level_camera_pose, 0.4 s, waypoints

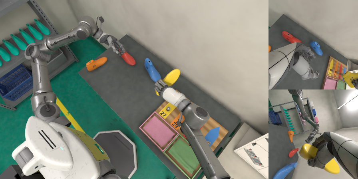R 98 699 316, -14 62 77, -79 -53 29, 36, tips 14 23 134, 25 75 135, 7 76 135, -11 78 131. L -135 696 558, 58 36 -73, -32 -73 -61, 48, tips 13 -19 134, 25 -83 136, 6 -83 135, -11 -83 131. Base. Camera 978, -7 91 40, 100 7 0
R525675329486562577421447529036t500500500i500500500m500500500r500500500 L466674390558536427468427439048t500500500i500500500m500500500r500500500 B500500500

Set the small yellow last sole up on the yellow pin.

R531683324493584553422462550022t501521495i499491498m500494498r500497499 L444681397551570450507439421048
